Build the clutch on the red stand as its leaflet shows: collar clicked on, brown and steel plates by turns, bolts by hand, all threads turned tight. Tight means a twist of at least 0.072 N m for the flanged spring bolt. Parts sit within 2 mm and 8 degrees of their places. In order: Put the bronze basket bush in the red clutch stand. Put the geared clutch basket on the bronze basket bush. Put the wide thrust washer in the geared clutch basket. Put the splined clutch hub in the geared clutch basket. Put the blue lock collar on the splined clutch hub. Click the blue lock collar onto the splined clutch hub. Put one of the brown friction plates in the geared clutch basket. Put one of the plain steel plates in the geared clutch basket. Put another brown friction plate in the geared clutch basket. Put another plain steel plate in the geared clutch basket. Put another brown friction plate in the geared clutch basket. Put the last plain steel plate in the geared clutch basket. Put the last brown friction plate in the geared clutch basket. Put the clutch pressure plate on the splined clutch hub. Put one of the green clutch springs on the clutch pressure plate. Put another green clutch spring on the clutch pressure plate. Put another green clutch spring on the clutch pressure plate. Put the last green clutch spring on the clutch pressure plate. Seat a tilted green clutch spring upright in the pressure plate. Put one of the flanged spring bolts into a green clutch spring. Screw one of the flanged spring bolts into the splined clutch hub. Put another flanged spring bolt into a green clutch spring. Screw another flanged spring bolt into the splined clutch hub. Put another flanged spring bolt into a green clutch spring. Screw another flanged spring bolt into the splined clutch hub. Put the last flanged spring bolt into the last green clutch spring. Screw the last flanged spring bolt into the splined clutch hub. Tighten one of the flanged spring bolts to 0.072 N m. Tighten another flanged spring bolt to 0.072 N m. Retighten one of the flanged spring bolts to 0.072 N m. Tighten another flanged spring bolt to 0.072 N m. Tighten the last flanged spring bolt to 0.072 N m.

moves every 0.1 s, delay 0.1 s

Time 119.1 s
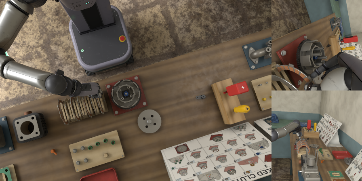C583 R457748273511593464595500530005t512527605i513552606m505537562r492534556e364720308

hold
Rt501506500i501494500
hold
Rt500506500i501493500
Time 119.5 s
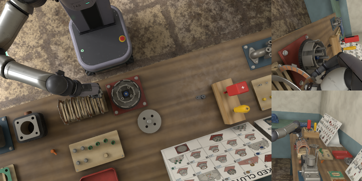C583 R457749273511593464595500530004t512527605i513551606m505537562r492534556e364721308

Rt500506500i501494499
Rt500505500
Rt501505498i501494498r500500499
Rt501508497i501492497m500500497r500500497
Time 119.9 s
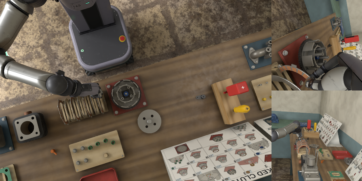C583 R457749273511593464595500530000t513533605i514545606m505537562r492534556e364721308

hold
Rt500509497i501491497
Rm500500497r500500498
R501498501r500500498
R501491501
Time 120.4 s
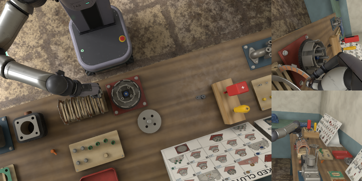C583 R457749273511593464595500530000t513533605i514544606m505537559r492534553e364721308

R501480501t501509497m500500497r500500498
R500464501e504489496
R500452501e507485494
R501447501m500501499r500501498e509483493
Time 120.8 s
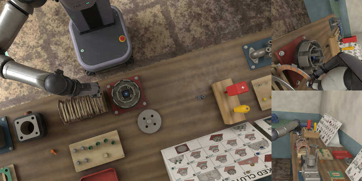C583 R457744273511593464595500530000t513533605i514544606m505537556r492534550e365719307

R502450501499499501500e512483492
R505459503498496507500e517481489
R509469506497492512500
R512476508495489517500
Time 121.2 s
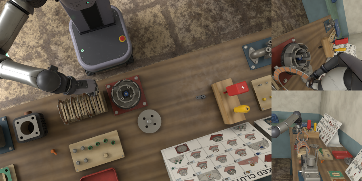C583 R458727273510593464595502532000t512533605i514544606m505538555r492535548e369713305

R514478508494488518500
R514480508494487519500
R514482508494488518500
R513484509493488518500
